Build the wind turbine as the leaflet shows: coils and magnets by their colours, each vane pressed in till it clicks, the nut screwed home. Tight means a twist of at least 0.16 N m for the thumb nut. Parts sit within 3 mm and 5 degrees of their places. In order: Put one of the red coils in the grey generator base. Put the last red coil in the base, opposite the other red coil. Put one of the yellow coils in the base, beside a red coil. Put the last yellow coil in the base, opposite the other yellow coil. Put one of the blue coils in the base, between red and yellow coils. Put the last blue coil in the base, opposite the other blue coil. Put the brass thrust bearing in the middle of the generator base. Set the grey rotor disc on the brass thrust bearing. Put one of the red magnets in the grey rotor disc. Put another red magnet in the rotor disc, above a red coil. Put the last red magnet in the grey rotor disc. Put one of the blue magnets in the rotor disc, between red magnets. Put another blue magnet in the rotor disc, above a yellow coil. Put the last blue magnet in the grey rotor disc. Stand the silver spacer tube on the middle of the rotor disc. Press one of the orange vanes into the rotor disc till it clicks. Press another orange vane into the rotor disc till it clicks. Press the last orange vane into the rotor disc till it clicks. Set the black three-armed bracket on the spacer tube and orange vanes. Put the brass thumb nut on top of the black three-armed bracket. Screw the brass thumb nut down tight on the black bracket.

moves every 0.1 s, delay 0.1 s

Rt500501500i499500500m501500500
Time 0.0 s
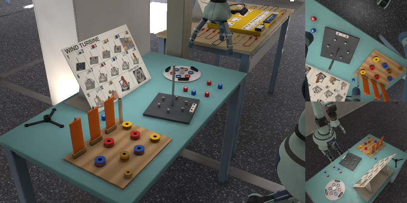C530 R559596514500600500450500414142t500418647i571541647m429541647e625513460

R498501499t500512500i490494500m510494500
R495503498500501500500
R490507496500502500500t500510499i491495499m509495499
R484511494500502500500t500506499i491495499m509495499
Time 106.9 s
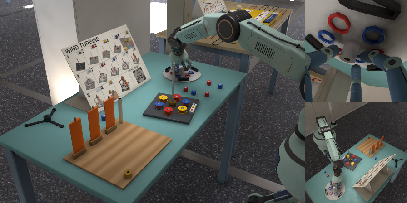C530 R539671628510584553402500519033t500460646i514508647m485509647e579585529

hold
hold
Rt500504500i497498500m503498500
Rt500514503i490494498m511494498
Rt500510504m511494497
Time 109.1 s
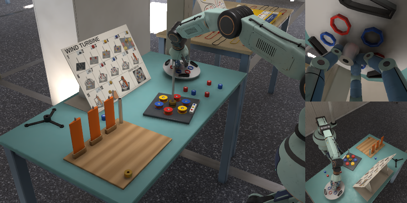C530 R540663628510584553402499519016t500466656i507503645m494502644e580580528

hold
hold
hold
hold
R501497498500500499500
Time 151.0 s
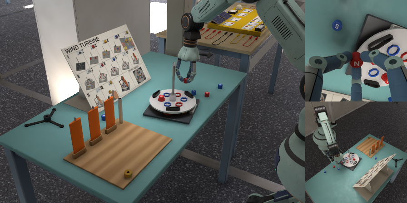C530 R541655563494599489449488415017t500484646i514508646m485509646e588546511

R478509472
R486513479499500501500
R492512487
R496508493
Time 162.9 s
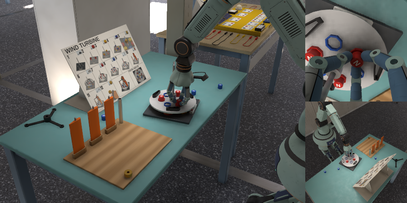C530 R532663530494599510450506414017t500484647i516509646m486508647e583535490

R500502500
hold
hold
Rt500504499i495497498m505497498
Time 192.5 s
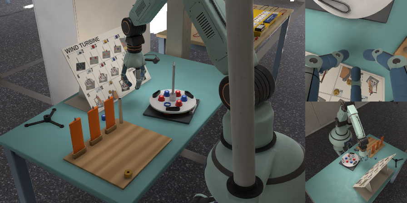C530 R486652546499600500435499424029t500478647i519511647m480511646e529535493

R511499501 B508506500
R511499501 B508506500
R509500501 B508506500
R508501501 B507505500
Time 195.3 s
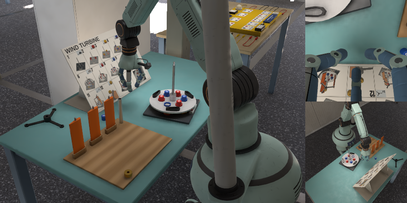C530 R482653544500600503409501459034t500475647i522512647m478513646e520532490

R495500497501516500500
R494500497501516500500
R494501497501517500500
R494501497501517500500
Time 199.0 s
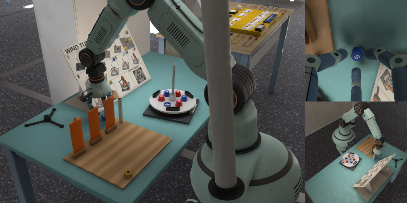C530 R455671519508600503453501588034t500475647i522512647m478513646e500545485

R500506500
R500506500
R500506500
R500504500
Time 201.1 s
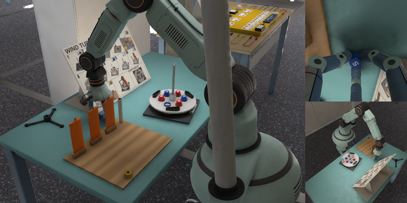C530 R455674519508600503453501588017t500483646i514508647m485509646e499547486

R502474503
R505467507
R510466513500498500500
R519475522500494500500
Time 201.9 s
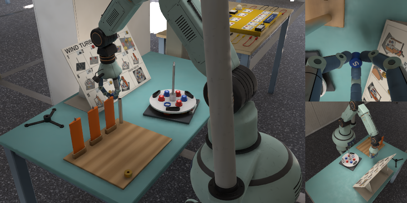C530 R467655532507600504443501582018t500483646i514508647m485509646e511536486

R539497504501486500500
R541499494501485499500
R542499487500484499500
R542500483500484500500t500507497i490494495m509494496
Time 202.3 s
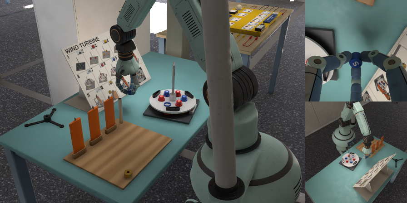C530 R484654535506600506428500570017t500483646i514508647m485509646e520530485

R542500482500485500500t500508497i489493494m510494495
R541500483500485499500i488493494m510493495
R539500485500486499500t500509496
R541503492500491499500
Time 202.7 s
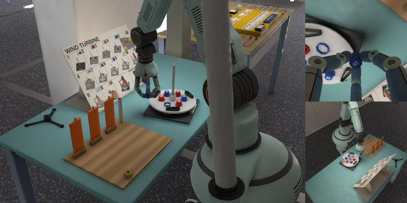C530 R502654528504600507414500551017t500483647i514507647m485508646e529523479

R539507500
R529511507t500508496i490494494m509495495
R518514510t500509496i489494494m511494495
R509512509t500507497i490495495m509495496
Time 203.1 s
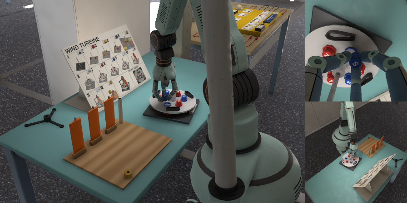C530 R518657527504600508410500544017t500483646i513507647m485508646e534522479

R504508506i492495496m508495496
R502504503t500506497m507495496
hold
hold
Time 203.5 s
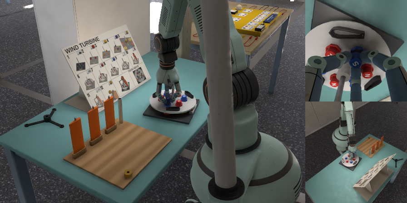C530 R521661530504600507410501544017t500483646i514508647m485509646e533524483

hold
R499500500
hold
R498501499
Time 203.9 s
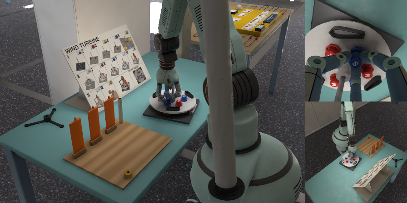C530 R521661530505600508410501544017t500483646i514507647m485508646e533524483

R497502499
R498503499
R499503500
R500503500
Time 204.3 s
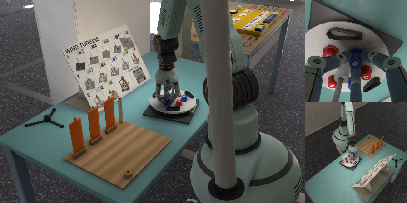C530 R520662530505600508410501544017t500483646i514507647m485508646e532524484

R500503500
R500503499
R500503499
hold
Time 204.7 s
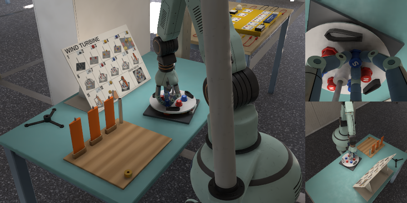C530 R520663530505600508410501544017t500483646i514507647m485508646e532525485

hold
Rt500506498i493496497m507496497
Rt500503499i496498499m503498499
Rt500499500i501500500m499500500
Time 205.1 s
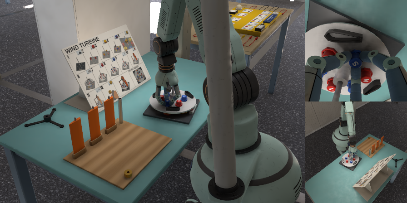C530 R520663530505600508410501544018t500483646i514508647m484508646e532525485

Rt500498500i502501500m498501500
Rt500496500i504502500m497502500
Rm497502500
Ri502501500
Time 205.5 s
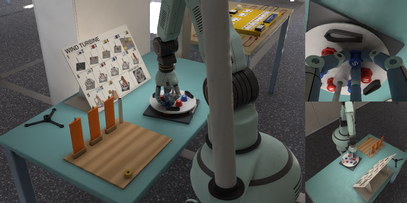C530 R520663530505600508410501544024t500480647i516509647m482510646e532525485

Ri503502500m500501500
Ri502501499
Rt500499500
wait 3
R500496500
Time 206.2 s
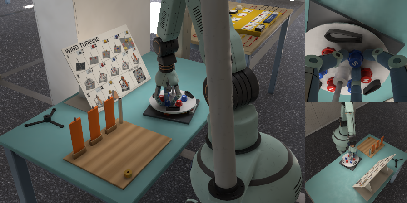C530 R520663530505600508410501544029t500478647i519511646m481511646e532525485

R500491499
R498484497
R495478493
R488477485500499500500
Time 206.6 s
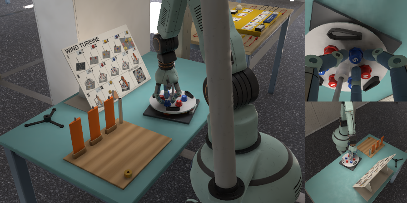C530 R519659529504600508410501544029t500477647i519511646m481511646e533523481

R481479478499497500500
R482485483498491500500
R488490492498486500500
R489492497498484501500
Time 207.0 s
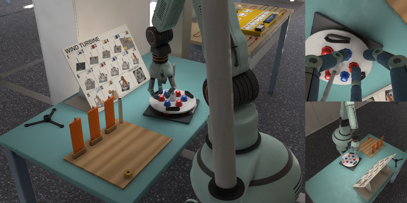C530 R513650522504600507407501538029t500477647i519511646m481511646e536519471

R488491497498483501500
R487490497498483500500
R487490497498483500500
R487491497498483500500
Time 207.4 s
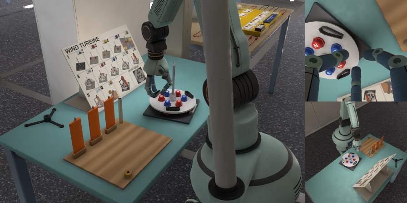C530 R508646520502600505401501513029t500477647i519511646m481511646e537518469

R488491497498483500500
R487491497498484501500
R487491497498484501500
R487492497498483500500
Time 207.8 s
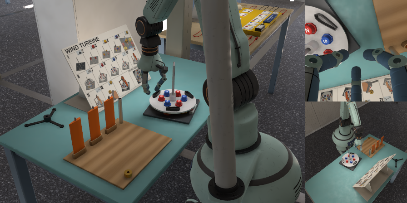C530 R502642519501600503401501488029t500477647i519511646m481511646e537517468

R487493496498483500500
R487494496498483500500
R486494497499484500500
R482494495499483500500
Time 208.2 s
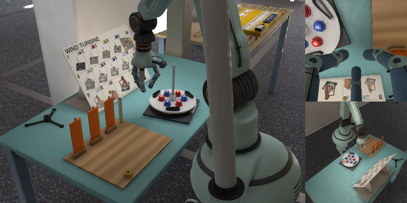C530 R496639517500600500407501463029t500477647i519511646m481511646e537517467

R480495495500483501500
R479497495500483501500
R479498495500484500500
R480499495500483500500
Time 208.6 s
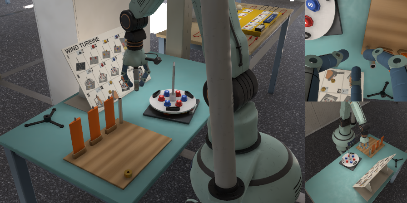C530 R488637515500600500420500440029t500477647i519511646m481511646e535518467

R480499495500483500500
R481500495500484500500
R483504495499486500500
R485512496499492501500
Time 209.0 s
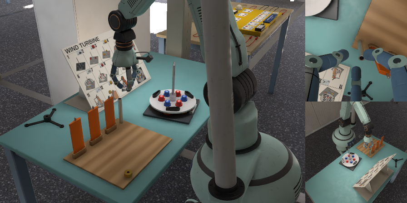C530 R479637513501600500438501422029t500477647i519511646m481511646e531520469

R488520497500497501500
R492517498
R495512499
hold
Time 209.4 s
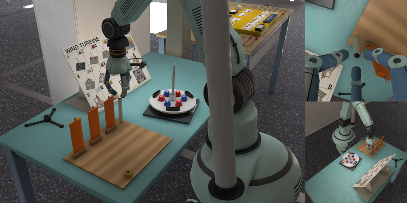C530 R474643511500600500444500417029t500477647i519511646m481511646e525523472

R500502500
hold
hold
hold
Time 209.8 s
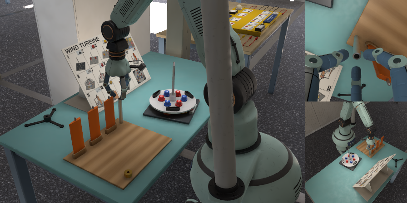C530 R473645511500600500444500417029t500477647i519511646m481511646e524523472

R500502500
R500504499
R500506499
R500506500
R500506500
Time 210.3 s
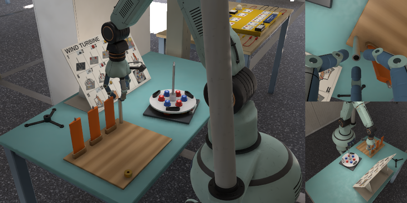C530 R473646511500600500444500417029t500477647i519511646m481511646e524524473

R500506500
R500505500
R500505500
R500506499
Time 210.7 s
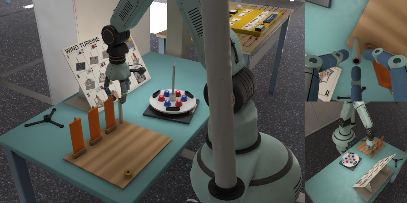C530 R473649511500600500444500417029t500477647i519511646m481511646e522524474

R499506499
R499504500
R500502500
hold
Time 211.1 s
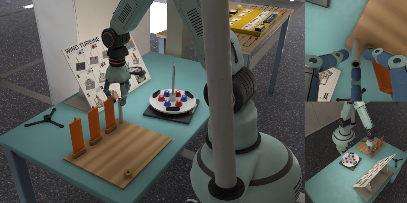C530 R473651511500600500444500417029t500477647i519511646m481511646e521525475

hold
Rt500503500i498499500m502499500
Rt500505500i496498500m504497500
Rt500505500i496498500
Rt500505500i496498500m504497500
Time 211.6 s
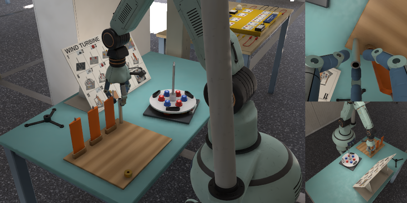C530 R473651511500600500444500417024t500480647i518510647m483510647e521525475

Rt500505500i496498500m504498500
Rt500505500i496498500m504498500
Rt500505500i496498500m505498500
Rt500501499i498499499m502499499
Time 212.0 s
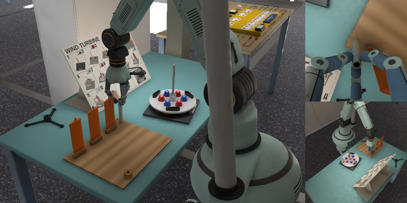C530 R473651511500600500444500417014t500486647i514508647m487508647e521525475

Rt500504497i494497496m506496496
Rt500507496i490494494m509494494
Rt500509496m510494494
Rt500508496
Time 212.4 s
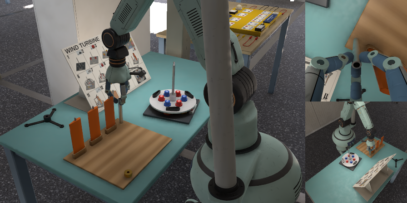C530 R473651511500600500444500417011t500487646i512507646m488506646e521525475

hold
Rm509495495
Ri491494495
Ri490493495
R500497500t500510495i488492493m512493493
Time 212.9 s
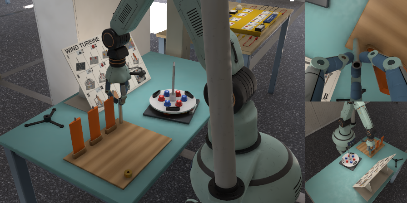C530 R473651511500600500444500417011t500487646i512507646m488507646e521525475

R500494500
R501486501
R501477501i487492493
R501468501
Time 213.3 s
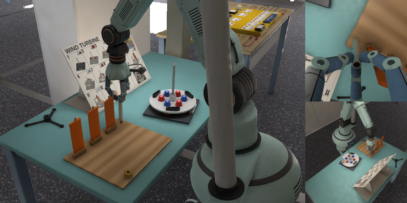C530 R473647511500600500444500417011t500487646i512507646m489507646e523524473

R502461501
R506458503
R511457506
R515457509
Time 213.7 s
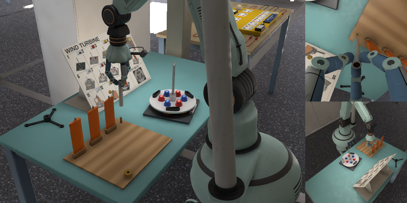C530 R475630512500600500444500417011t500487646i512507646m489506646e531519468

R517458511
R520461512
R523464514
R528469516i488491492
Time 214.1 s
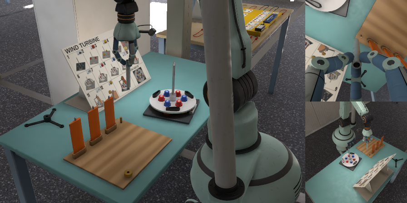C530 R484612517499600500444500417010t500487646i512507646m489506646e540515461

R532474518
R535479519
R537483521
R537487521
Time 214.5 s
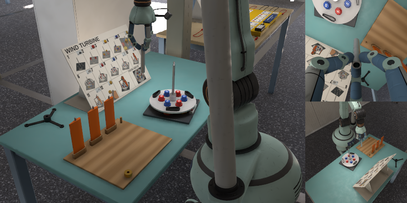C530 R498601525499600500444499417010t500487646i512507646m489506646e546514457

R538488522
R538489522
R538491522
R533496519
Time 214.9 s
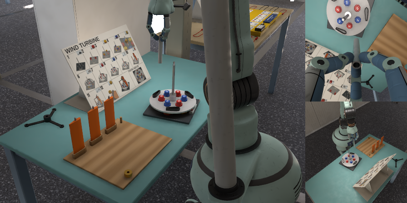C530 R515595534499600500444499417010t500487646i512507646m489506646e547514455

R527503515
R520505511
R512504507
R506502503
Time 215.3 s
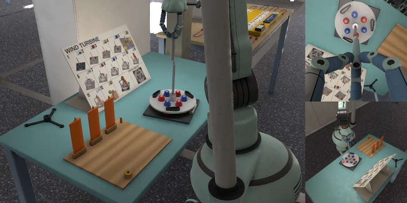C530 R525596540499600500444499417010t500487646i512507646m489506646e546514458

R502501501
hold
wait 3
R500501500i489491493
R501502499
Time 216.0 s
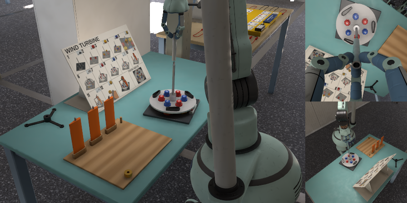C530 R526596541500600500444500417010t500487646i512507646m489506646e546514458

R501504499
R500505499
R500505500
R500505500
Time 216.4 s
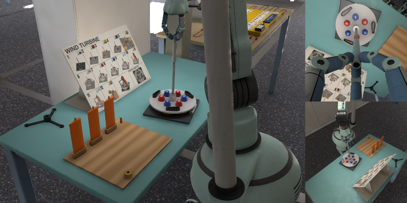C530 R527598540500600500444500417010t500487646i512506646m489507646e546514458

R500505500
R500505500
R500506500t500511495m511492494
R500506500
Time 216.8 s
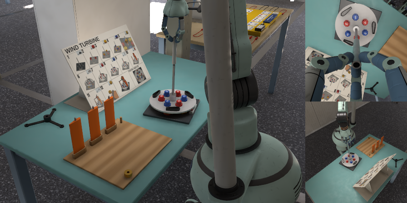C530 R527600541500600500444500417010t500487646i512506646m489507646e546514459

R500505500
R500505500
R500499500
hold
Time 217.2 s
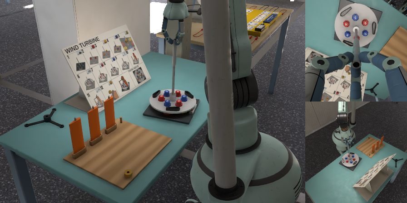C530 R527603540500600500444500417010t500487646i512506646m489506646e546514460

hold
hold
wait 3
R500500501
R500501501
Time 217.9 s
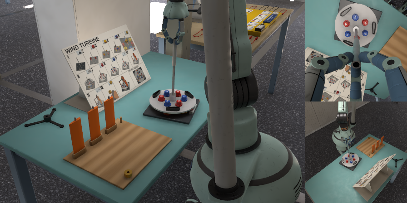C530 R527602540500600500444500417010t500487647i512506646m489506646e546514459

R500502500
R500503500
R500504500
R499504500
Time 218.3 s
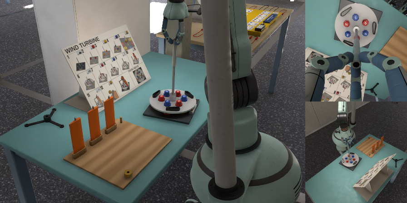C530 R527602541500600500444500417010t500487647i512506646m489506646e546514460

R499504500
R500505500
R501505500
R500504500
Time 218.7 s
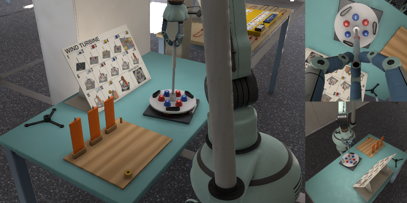C530 R526604541500600500444500417010t500487647i512506646m489506646e546514460

R500503500
R500502500
R500502500
hold
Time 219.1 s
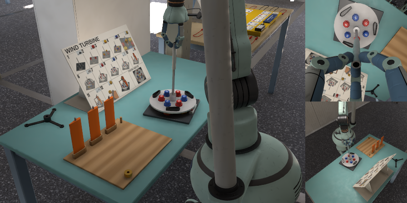C530 R526606541500600500444500417010t500487647i512506646m489506646e545514461

Rt500512494i490491493m511493494
hold
hold
R500502500
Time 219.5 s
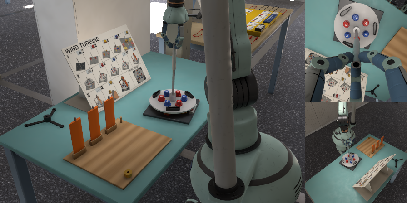C530 R526606541500600500444500417010t500487646i513506646m489506646e545514461

R500506500
R500511500
R500515500
R500519499
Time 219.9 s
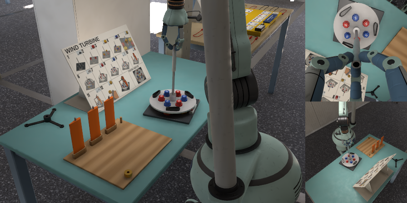C530 R526609541500600500444500417010t500487646i513506646m489506646e545515462

R500522500
R500523500
R500522501
R500523500
